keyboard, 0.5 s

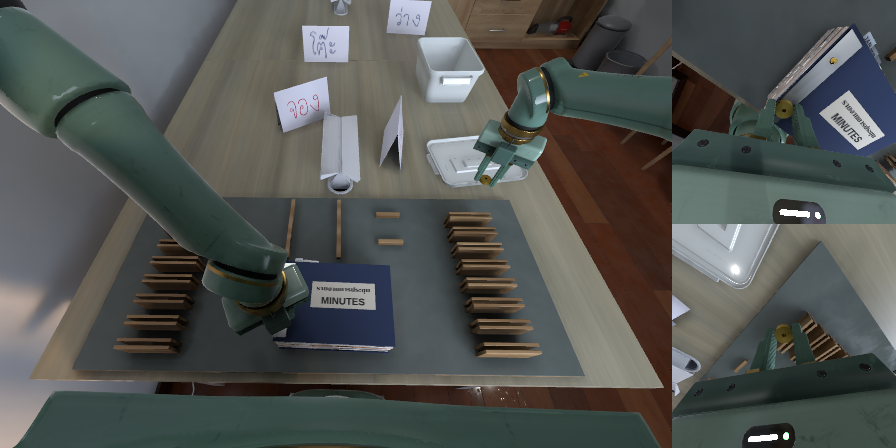R 343 463 437, 0 100 0, 83 0 -56, 23. L -97 486 133, 1 100 1, 89 -1 47, 24. Base. Head 2 56. Camera 1342, 0 83 56, 100 0 0

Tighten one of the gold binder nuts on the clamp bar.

R> x23 L> w1 e57 x6
